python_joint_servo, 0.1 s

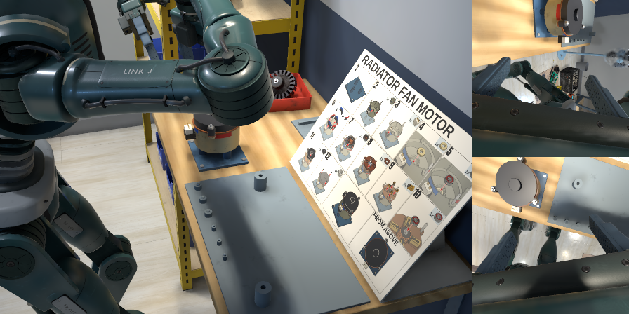R joints 98 34 -74 124 -82 99 -118, 354 -78 271, 16 9 -98, 47 -88 0, 107. L joints 126 113 -131 134 -59 63 -173, 289 246 178, 19 -79 -59, -24 -62 75, 110. Torso joints 433. Base. Camera 139 -965 711, 24 78 -57, 96 -29 1
right.servo_j([1.707, 0.596, -1.284, 2.158, -1.436, 1.720, -2.053])
right.gripper.move(0.107)
left.servo_j([2.206, 1.974, -2.291, 2.336, -1.035, 1.094, -3.023])
left.gripper.move(0.110)
torso.move(0.433)
base.move(0.000, 0.000, 0.000)

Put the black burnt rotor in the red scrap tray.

right.servo_j([1.714, 0.620, -1.273, 2.173, -1.389, 1.747, -2.045])
right.gripper.move(0.110)
left.servo_j([2.206, 1.974, -2.291, 2.336, -1.035, 1.094, -3.022])
